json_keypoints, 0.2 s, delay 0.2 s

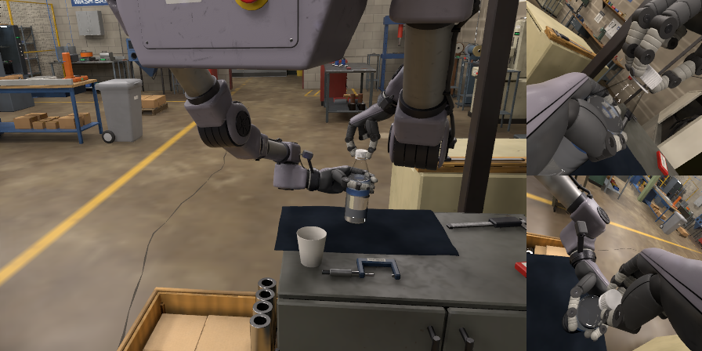R 538 -56 200, -3 1 -100, 35 94 0, 26, tips 15 26 124, 22 66 125, 5 66 125, -12 42 56, -28 39 52. L 526 -83 116, -22 -96 -15, -97 23 0, 23, tips 16 -28 121, 22 -69 124, 5 -62 124, -13 -69 121, -35 -81 109. Base. Camera -510 -259 515, 85 40 -34, 42 -91 -3
{"right": {"points": [542.4, -56.8, 319.6, 530.5, -77.1, 199.8, 546.4, -34.4, 199.6], "thumb": [14.9, 25.7, 124.2], "index": [22.2, 66.4, 125.2], "middle": [5.0, 66.3, 125.2], "ring": [-11.6, 41.5, 56.5], "little": [-27.6, 39.4, 51.7]}, "left": {"points": [553.4, 32.9, 133.6, 505.6, -77.8, 115.6, 547.3, -87.5, 115.7], "thumb": [16.1, -27.6, 121.4], "index": [22.5, -69.1, 124.2], "middle": [5.0, -61.6, 123.7], "ring": [-12.8, -69.5, 121.4], "little": [-35.1, -80.5, 109.1]}, "base": [0.0, 0.0, 0.000]}

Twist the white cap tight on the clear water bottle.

{"right": {"points": [542.2, -57.8, 319.4, 526.4, -64.9, 199.6, 550.5, -45.6, 199.3], "thumb": [14.9, 30.4, 123.1], "index": [22.2, 64.3, 124.0], "middle": [5.0, 64.1, 124.2], "ring": [-11.7, 42.3, 56.3], "little": [-27.2, 39.0, 52.2]}, "left": {"points": [552.2, 33.6, 132.6, 512.1, -79.0, 114.9, 539.3, -85.2, 114.9], "thumb": [18.1, -58.6, 110.4], "index": [20.5, -47.1, 118.1], "middle": [5.0, -55.1, 121.3], "ring": [-12.8, -65.0, 120.3], "little": [-34.1, -76.5, 110.0]}, "base": [0.1, -0.1, 0.000]}
